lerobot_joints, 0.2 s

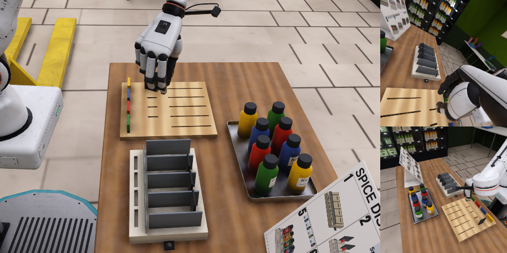R joints -28 23 96 -62 117 110, 504 117 985, -3 -6 -100, -44 -90 6, 20, tips 21 46 176, 34 87 178, 9 87 178, -14 57 93, -30 55 85. Torso joints 505. Base. Camera 534 -839 1644, 5 76 -65, 100 -1 6
{"j1.pos": -27.9, "j2.pos": 23.4, "j3.pos": 95.8, "j4.pos": -61.7, "j5.pos": 116.7, "j6.pos": 109.7, "grip.pos": 15, "thumb_x.pos": 21.0, "thumb_y.pos": 45.8, "thumb_z.pos": 176.2, "index_x.pos": 33.6, "index_y.pos": 86.8, "index_z.pos": 178.2, "middle_x.pos": 8.7, "middle_y.pos": 87.1, "middle_z.pos": 177.7, "ring_x.pos": -14.2, "ring_y.pos": 57.0, "ring_z.pos": 93.5, "little_x.pos": -29.9, "little_y.pos": 55.3, "little_z.pos": 84.5, "t1.pos": 505.0, "forward.pos": 0.0, "left.pos": 0.0, "turn_left.pos": 0.0}

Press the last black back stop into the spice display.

{"j1.pos": -33.3, "j2.pos": 22.4, "j3.pos": 97.1, "j4.pos": -61.6, "j5.pos": 114.4, "j6.pos": 108.4, "grip.pos": 15, "thumb_x.pos": 21.0, "thumb_y.pos": 45.9, "thumb_z.pos": 176.2, "index_x.pos": 33.6, "index_y.pos": 86.9, "index_z.pos": 178.1, "middle_x.pos": 8.7, "middle_y.pos": 87.1, "middle_z.pos": 177.7, "ring_x.pos": -14.2, "ring_y.pos": 57.6, "ring_z.pos": 92.9, "little_x.pos": -30.5, "little_y.pos": 56.0, "little_z.pos": 84.0, "t1.pos": 505.0, "forward.pos": 0.0, "left.pos": 0.0, "turn_left.pos": 0.0}
